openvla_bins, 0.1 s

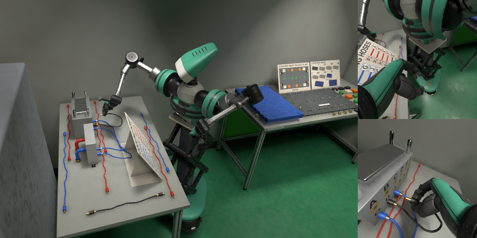R -544 -42 1955, -39 79 48, -31 -60 74, 14, tips 15 30 124, 23 58 126, 6 59 125, -10 43 56, -22 42 51. L 140 119 1540, 31 70 64, 51 44 -74, 29, tips 15 -25 124, 24 -69 125, 7 -68 125, -10 -40 66, -21 -39 60. Base. Camera 2093, 8 -82 -56

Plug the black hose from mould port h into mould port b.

128 128 128 129 127 128 1 128 128 128 128 128 128 128 128 128 128 128 128 128 128 128 128 128 128 128 128 128 78 128 128 128 128 128 128 128 128 128 128 128 128 128 128 128 128 128 128
